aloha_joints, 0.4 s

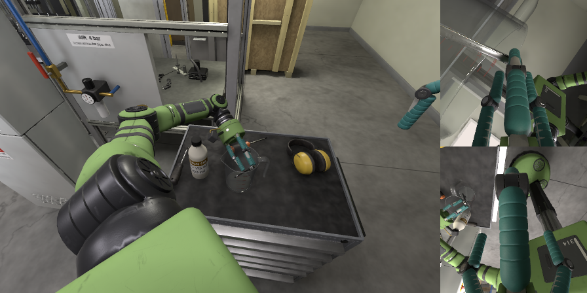R joints 117 7 -74 76 -67 114 -102, 413 16 471, 0 0 -100, 0 -100 0, 102. L joints 29 66 -39 71 137 -94 40, 396 315 158, -12 -91 -40, 80 -33 51, 34. Torso joints 936. Camera 98 64 644, 41 55 -73, 80 -60 0
[0.510, 1.153, -0.685, 1.244, 2.391, -1.641, 0.697, 0.33, 2.040, 0.124, -1.284, 1.333, -1.162, 1.985, -1.777, 1.00, 0.936]

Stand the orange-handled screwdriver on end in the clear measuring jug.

[0.517, 1.180, -0.671, 1.272, 2.410, -1.648, 0.724, 0.33, 2.040, 0.124, -1.284, 1.335, -1.161, 1.985, -1.776, 1.00, 0.936]
